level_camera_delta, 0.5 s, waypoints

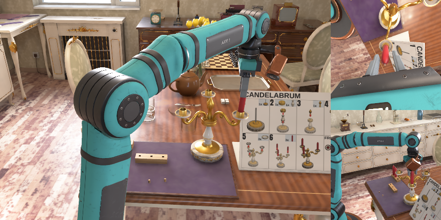R 265 415 944, 0 100 0, 17 0 99, 36. Camera 730, 0 46 89, 100 0 0

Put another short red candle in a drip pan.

R465460508500499500502
